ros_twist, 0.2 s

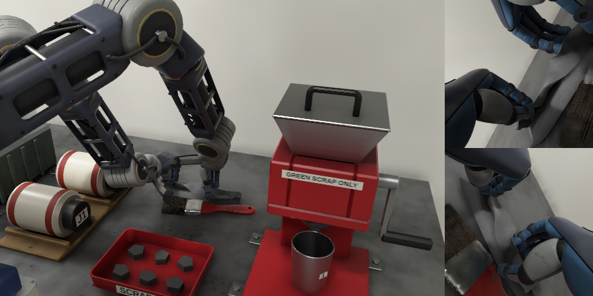R 776 -305 34, -3 -1 -100, 94 35 -3, 32, tips 13 17 104, 17 62 105, 3 62 105, -10 62 102. L 796 -203 35, 48 9 -87, -87 21 -45, 0, tips 12 -32 105, 18 -42 105, 3 -41 107, -10 -38 103. Camera -31 -596 580, 85 27 -45, 30 -95 1

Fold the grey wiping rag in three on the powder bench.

right_twist: {linear: {x: -0.002, y: 0.016, z: 0.004}, angular: {x: 0.00, y: 0.00, z: 0.00}}
right_gripper: {position: 0.032}
right_thumb: {thumb_x: 0.000, thumb_y: 0.000, thumb_z: 0.000}
right_index: {index_x: 0.000, index_y: 0.000, index_z: 0.000}
right_middle: {middle_x: 0.000, middle_y: 0.000, middle_z: 0.000}
right_ring: {ring_x: 0.000, ring_y: 0.000, ring_z: 0.000}
left_twist: {linear: {x: 0.000, y: 0.000, z: 0.000}, angular: {x: 0.00, y: 0.00, z: 0.00}}
left_gripper: {position: 0.000}
left_thumb: {thumb_x: 0.000, thumb_y: 0.000, thumb_z: 0.000}
left_index: {index_x: 0.000, index_y: 0.000, index_z: 0.000}
left_middle: {middle_x: 0.000, middle_y: 0.000, middle_z: 0.000}
left_ring: {ring_x: 0.000, ring_y: 0.000, ring_z: 0.000}
